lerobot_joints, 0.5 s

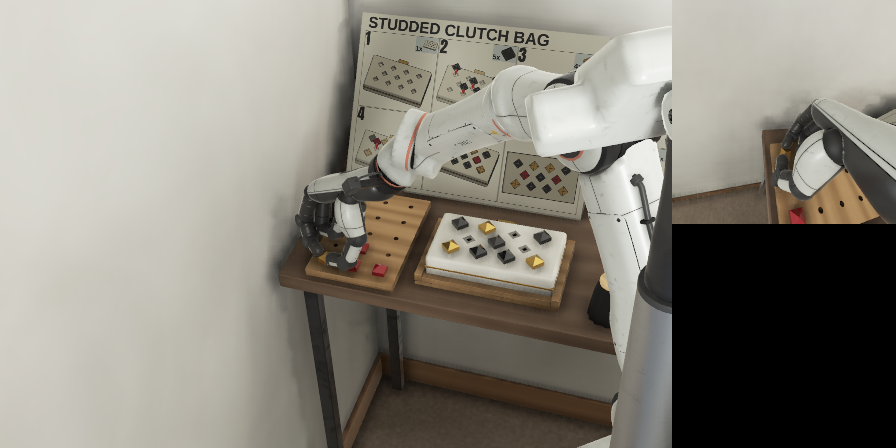R joints -9 22 108 48 32 -58, 644 229 5, -15 31 -94, 94 35 -4, 4, tips 24 48 154, 25 83 157, 9 63 95, -14 58 85, -30 58 76. Torso joints 355. Camera -431 504 1026, 73 -21 -65, -34 -94 -9
{"j1.pos": -9.4, "j2.pos": 22.4, "j3.pos": 107.7, "j4.pos": 47.8, "j5.pos": 31.5, "j6.pos": -57.7, "grip.pos": 3, "thumb_x.pos": 24.5, "thumb_y.pos": 47.6, "thumb_z.pos": 154.2, "index_x.pos": 25.4, "index_y.pos": 83.3, "index_z.pos": 156.5, "middle_x.pos": 9.1, "middle_y.pos": 62.7, "middle_z.pos": 94.6, "ring_x.pos": -13.8, "ring_y.pos": 57.7, "ring_z.pos": 84.8, "little_x.pos": -30.1, "little_y.pos": 57.7, "little_z.pos": 76.5, "t1.pos": 355.0}

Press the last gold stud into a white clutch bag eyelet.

{"j1.pos": -7.7, "j2.pos": 15.2, "j3.pos": 110.1, "j4.pos": 39.4, "j5.pos": 33.2, "j6.pos": -47.5, "grip.pos": 0, "thumb_x.pos": 24.4, "thumb_y.pos": 51.7, "thumb_z.pos": 153.2, "index_x.pos": 26.4, "index_y.pos": 79.1, "index_z.pos": 154.7, "middle_x.pos": 9.1, "middle_y.pos": 62.9, "middle_z.pos": 94.5, "ring_x.pos": -14.8, "ring_y.pos": 59.6, "ring_z.pos": 84.1, "little_x.pos": -29.7, "little_y.pos": 57.7, "little_z.pos": 76.4, "t1.pos": 355.0}
